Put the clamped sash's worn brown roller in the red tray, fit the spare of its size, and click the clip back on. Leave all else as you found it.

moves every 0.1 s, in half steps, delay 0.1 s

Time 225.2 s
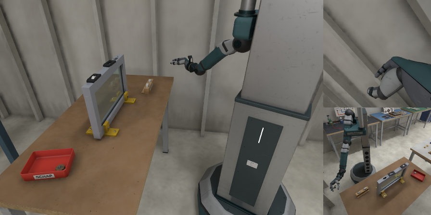C532 R517626608405511530530497595020t515522624i515571625m506544574e598568509

hold
hold
R500500500
hold
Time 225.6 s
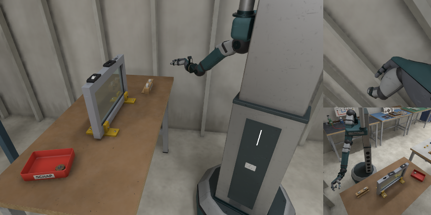C532 R517626606406511531531497595020t515522624i515571625m506544574e597568506

hold
hold
hold
hold
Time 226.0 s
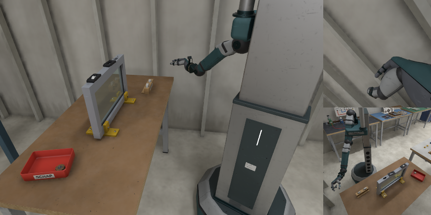C532 R517626606406511531531497595020t515522624i515571625m506544574e596568506

B499500503
B493500514
B484500531
R496498495 B477499545
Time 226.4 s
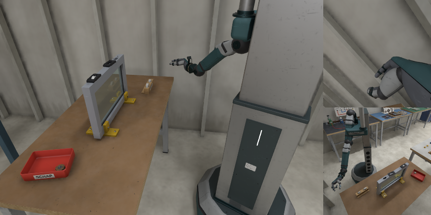C532 R514626604405511530529497596020t515522624i515571625m506544574e595568505

R496498495 B475499549
B480499540
B489500521
hold
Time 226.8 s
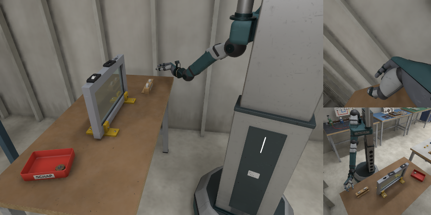C532 R489626580402511517517497599020t515522624i515571625m506544574e583569493

R504500505
R501500502
hold
hold
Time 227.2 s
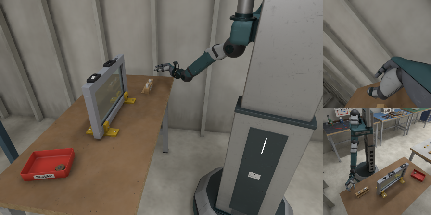C532 R488626579402511516516497599020t515522624i515571625m506544574e582568492

hold
hold
hold
hold
hold
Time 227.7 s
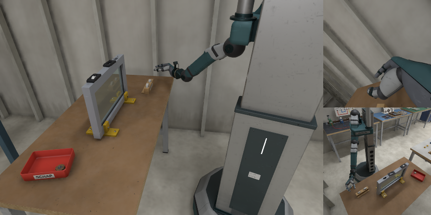C532 R488626578402511516516497599020t515522624i515571625m506544574e582568492

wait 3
B499500502
B495500512
B490500523
R498498497 B489500526
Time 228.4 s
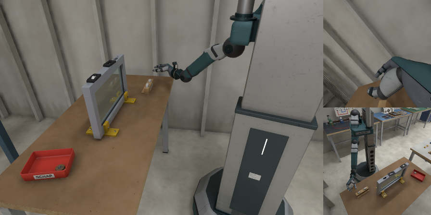C532 R485626575402511514514497599020t515522624i515571625m506544574e581568491

B494500516
R502500503
hold
hold
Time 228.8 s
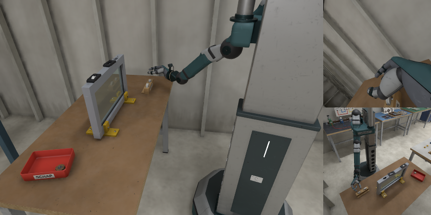C532 R478626567401511510510497599020t515522624i515571625m506544574e577568487

hold
hold
hold
hold
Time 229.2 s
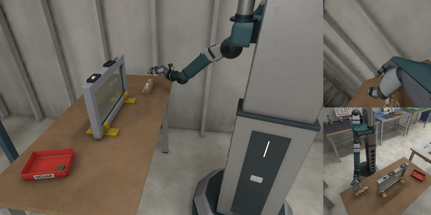C532 R478626568401511510510497599020t515522624i515571625m506544574e577568487

hold
hold
hold
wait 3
R502500499498500501500
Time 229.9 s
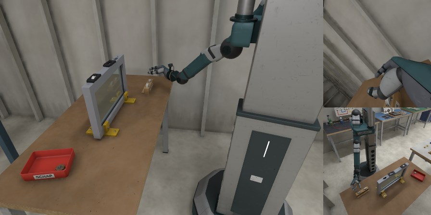C532 R478626568401511510510497599020t515522624i515571625m506544574e577568487

R502500499497500502500
R502498499497500502500
R500498500497500502500
hold
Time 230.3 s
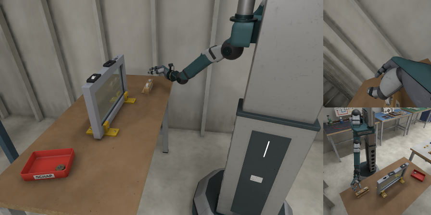C532 R478626567401510510510499599020t515522624i515571625m506544574e578569487

hold
hold
R501504502e497502502
R501516502e497514502
R500528500e500528500
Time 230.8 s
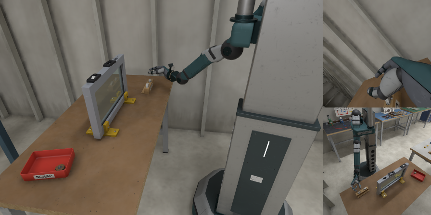C532 R479627567401509510510500599020t515522624i515571625m506544574e578569487

R500530500e502534499
R500520500e500524500
Re500508500
hold
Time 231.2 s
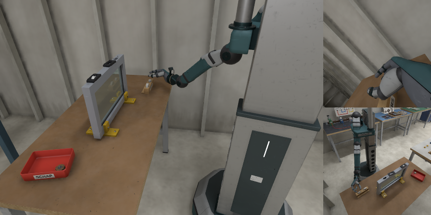C532 R478632567401509510510500599020t515522624i515571625m506544574e578575487

hold
hold
R500502500e500502500
R500510500e500510500
R500522500e500524500
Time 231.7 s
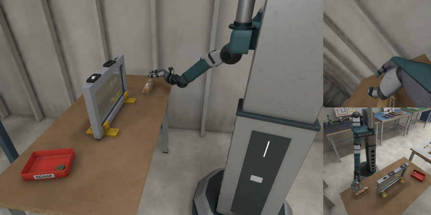C532 R478632567401509510510500599020t515522624i515571625m506544574e578575487

R500532500e500532500
R500528500e500530500
R500512500e500516500
Re500502500
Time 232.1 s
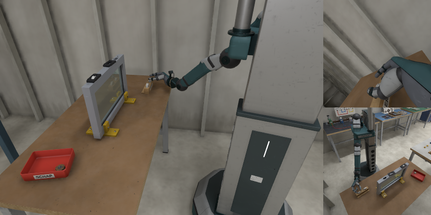C532 R478638567401509510510500599020t515522624i515571625m506544574e578580487

hold
hold
hold
R500504500e500506500
R500516500e500516500
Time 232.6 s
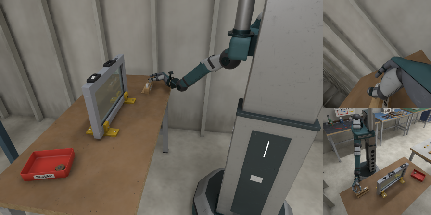C532 R478638567401509510510500599020t515522624i515571625m506544574e578581487

R500526500e500526500
R500526500e500528500
R500514500e500518500
Re500506500
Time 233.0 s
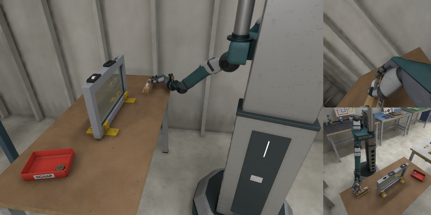C532 R478643567401509510510500599020t515522624i515571625m506544574e578585487

hold
hold
hold
Rt499505500i499497500
hold
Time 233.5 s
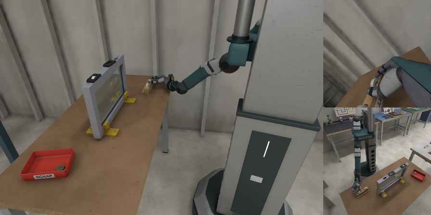C532 R478643567401509510510500599020t516522624i515571625m506544574e578586487

Ri500496500
Rt499504500i500496500
Rt499504500i500496500
Rt500501500i500499500
Rt500504499i501496499m500500499
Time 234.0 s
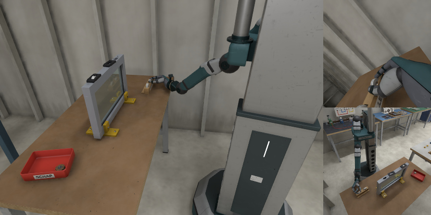C532 R478643567401509510510500599014t515527625i515567625m506544574e578586487

Rt500507498i501493498m500500497
hold
Rt500506499m500500497
Rt500504499i501496499m500500497
Rm500500497
Ri500496499m500500497
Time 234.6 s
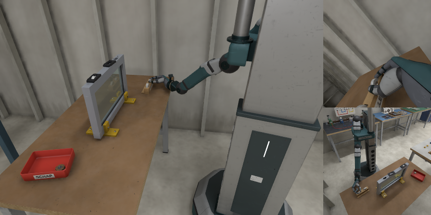C532 R478643567401509510510500599012t516528624i515566625m506544570e578586487

R502498499
R500490500e500490500
R500482500e497480502
R500482500e497480502
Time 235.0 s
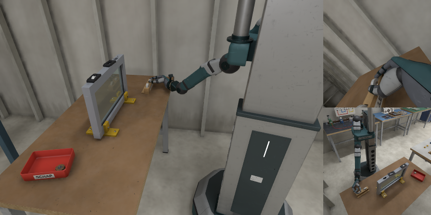C532 R478642567401509510510500599013t516528624i515567625m506544567e578585486

R502494499e498492501
hold
hold
hold
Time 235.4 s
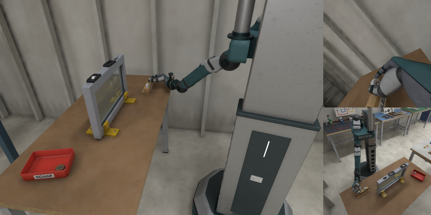C532 R479640567401509510510500599013t516528624i515567625m506544567e578583487

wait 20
R500496500
R500484500e500486500
R502468499e498466501
R502452499e502456499
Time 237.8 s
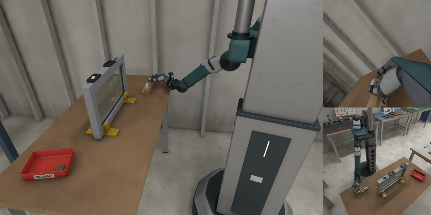C532 R478639567401509510510500599013t515528624i515567625m506544567e578582486

R502446499e502456499
R500444500e498454501
R502450499e498454501
R503460498e500456500
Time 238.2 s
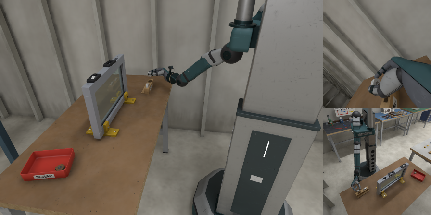C532 R478628568401508510510499599013t515528624i515567625m506544567e578572486

R503476498e497468502
Re495486504
hold
hold
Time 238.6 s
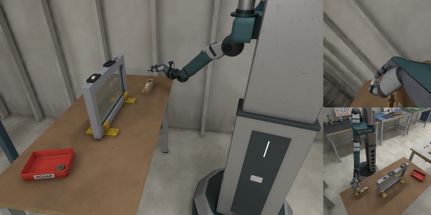C532 R479623567401509510510500599013t515528624i515567625m506544567e578565487

hold
hold
R500494500e498496501
R500482500e498482501
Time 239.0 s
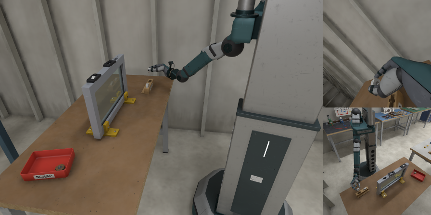C532 R479623567401509510510500599013t515528624i515567625m506544567e578566487

R500464500e500468500
R502450499e502460499
R502444499e500454500
R502444499e498454501
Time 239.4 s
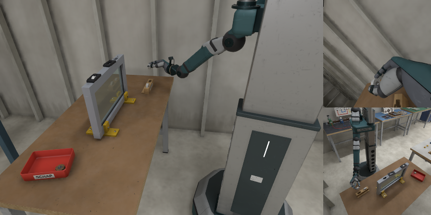C532 R478615567401509510510500599013t515528624i515567625m506544567e578560486

R502450499e498454501
R503464498e500456500
R503480498e497468502
R502494499500500500500e497488502
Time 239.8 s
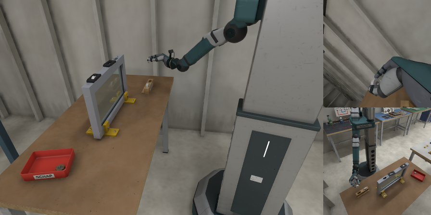C532 R479605567401509510510500599013t515528624i515567625m506544567e578550486

Re498502501
hold
hold
hold
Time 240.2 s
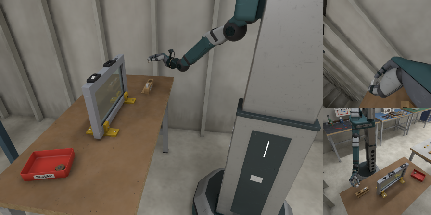C532 R479605567401509510510500599013t515528624i515567625m506544567e578548487

R500492500e500494500
R500478500e500478500
R500460500e503466498
R502448499e502460499
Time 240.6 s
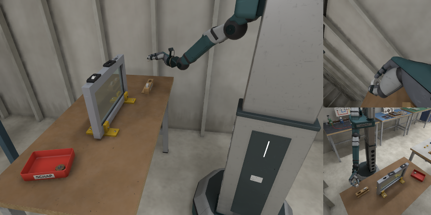C532 R478603567401509510510500599013t515528624i515567625m506544567e578546487

R502444499e500454500
R502448499e498454501
R502454499e500456500
R502466499e497454502
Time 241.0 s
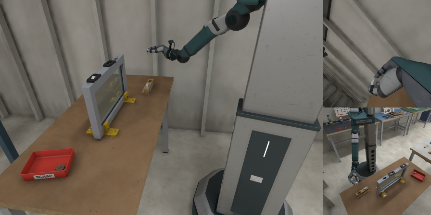C532 R478591568401508510510499599013t515528624i515567625m506544567e578537486

R502482499e497472502
Re498492501
hold
hold
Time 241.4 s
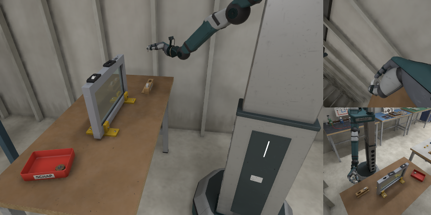C532 R479588567401509510510500599013t515528624i515567625m506544567e577530487

hold
R502492499501500504500
R502484499501500509500
R500482500501500512500
R500500500500500500500
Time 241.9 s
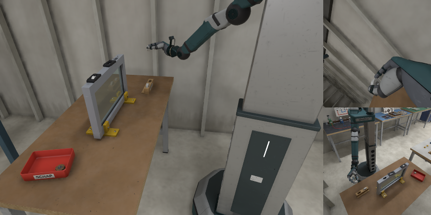C532 R479587567401507510510500599013t515528624i515567625m506544567e578531486

hold
hold
hold
hold
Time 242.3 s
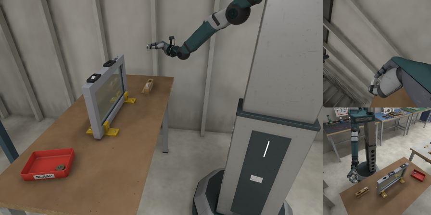C532 R479586567401506510510500599013t515528624i515567625m506544567e578531487

R500498500
R502492499501500504500
R502486499500500510500
R502482499501500512500
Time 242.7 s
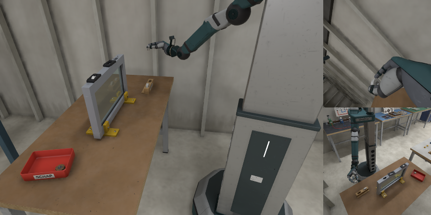C532 R479586567401505510510500599013t515528624i515567625m506544567e578531486

R502482499501500512500
R504482499501500512500
R504482499501500512500
hold
